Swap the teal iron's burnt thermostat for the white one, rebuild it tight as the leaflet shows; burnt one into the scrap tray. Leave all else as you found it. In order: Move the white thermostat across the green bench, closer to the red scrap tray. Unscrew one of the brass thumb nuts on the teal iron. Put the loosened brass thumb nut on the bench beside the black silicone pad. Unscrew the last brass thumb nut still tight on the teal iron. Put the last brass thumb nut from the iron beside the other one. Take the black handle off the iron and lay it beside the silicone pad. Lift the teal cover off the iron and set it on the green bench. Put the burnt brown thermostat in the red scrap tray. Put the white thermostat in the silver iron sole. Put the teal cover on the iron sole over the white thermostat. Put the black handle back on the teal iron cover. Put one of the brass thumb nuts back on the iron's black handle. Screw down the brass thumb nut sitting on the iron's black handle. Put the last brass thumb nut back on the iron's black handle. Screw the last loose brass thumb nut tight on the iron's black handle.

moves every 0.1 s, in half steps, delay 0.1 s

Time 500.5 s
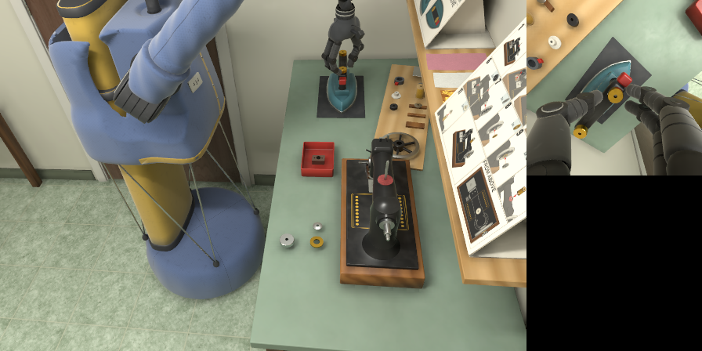C544 R553716596500600500425500434038t500469676i515529678m485530678e496577513

R497498502500396500500e474474533
R497498502500396500500
R494498502500396500500
R497498502502398499500e474478533
R497500502502396499500
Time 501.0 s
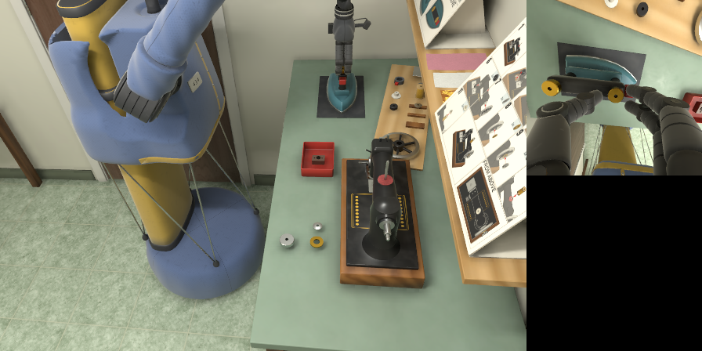C544 R552716596500600500513500401038t500469676i515529678m485530678e488569522

R497500502500396500500
R498500501500398500500e474484540
R497500499500396500500
R497500499500396500500
R497500499500424500500
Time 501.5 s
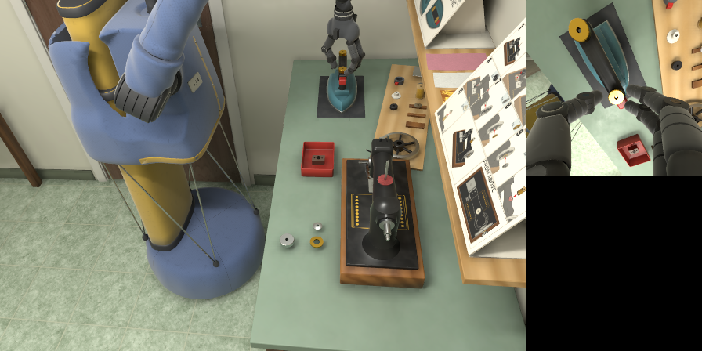C544 R552717596500600500589500455038t500469676i515529678m485530678e479564533

R499502498500466500500e504502500
R498500501500492500500
R498500501
hold
hold
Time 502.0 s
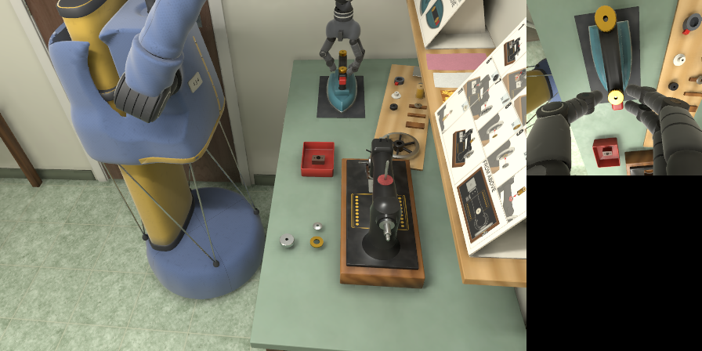C544 R552717596500600500595500469038t500469676i515529678m485530678e480564534

hold
Rt500509500i500492500m500491500
Rt500504499i500497499m500497499
Rt500518494i500487496m500486496
Rt500504500i500496500m500496500
